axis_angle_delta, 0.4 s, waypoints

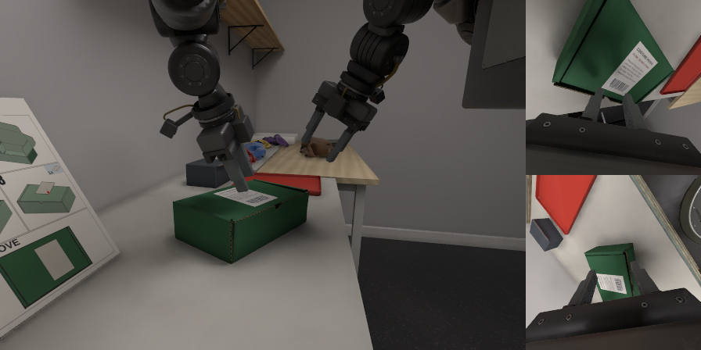R 392 -146 977, 46 -20 -87, -80 34 -50, 60. L 516 -22 929, -22 -41 -89, 6 -91 40, 36. Base. Camera 348 469 1052, 26 -94 -22, -96 -26 1

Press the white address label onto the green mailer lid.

right position: 0.0 0.1 0.0
left position: 2.9 7.1 3.3; rotation: -0.27 0.73 -0.62 0.3; gripper: 5.0
base: 0.0 0.0 0.0
